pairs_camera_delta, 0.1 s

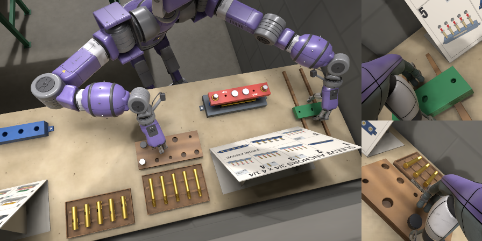R -88 80 872, -4 31 95, 41 87 -27, 43, tips 15 17 124, 24 76 125, 6 76 125, -10 40 66. L 597 -52 973, -4 31 95, -20 -93 29, 71, tips 15 -5 125, 23 -91 125, 6 -91 125, -10 -40 65. Base. Camera 920, 4 -31 -95

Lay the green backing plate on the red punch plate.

R: position x=+0 y=+0 z=+0 thumb thumb_x=+0 thumb_y=+0 thumb_z=+0 index index_x=+0 index_y=+0 index_z=+0 middle middle_x=+0 middle_y=+0 middle_z=+0 ring ring_x=+0 ring_y=+0 ring_z=+0 | L: position x=-1 y=+3 z=+11 rotation rx=+0.1 ry=+0.1 rz=-0.1 grip=-3 thumb thumb_x=+0 thumb_y=-2 thumb_z=+0 index index_x=+0 index_y=+2 index_z=+0 middle middle_x=+0 middle_y=+2 middle_z=+0 ring ring_x=-1 ring_y=+0 ring_z=+1 | base forward=+0 left=+0 turn_left=+0.0
